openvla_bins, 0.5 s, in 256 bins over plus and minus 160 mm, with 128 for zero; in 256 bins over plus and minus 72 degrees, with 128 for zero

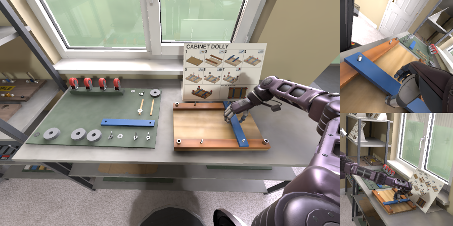R 300 38 635, 2 74 67, -100 3 -1, 47, tips 12 10 104, 17 69 106, 3 69 105, -11 69 102, -24 71 92. Base. Head -15 49. Camera 555, 0 -66 -75

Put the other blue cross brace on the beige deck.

98 113 113 128 136 137 158 128 126 128 128 130 128 128 130 128 128 129 128 128 129 128 128 128 128 128 128
